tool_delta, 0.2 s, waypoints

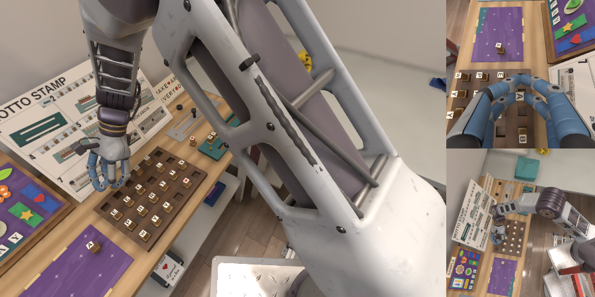R -310 501 272, -29 82 -49, -86 0 51, 0, tips 18 -4 145, 18 6 145, -18 10 146, -18 -14 146. Base. Head 2 52. Camera 578, 0 79 61, 100 0 0

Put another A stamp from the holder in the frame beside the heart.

R485490466500500501500t500514492i500480488m500476487r500523489 B500500500 E501500
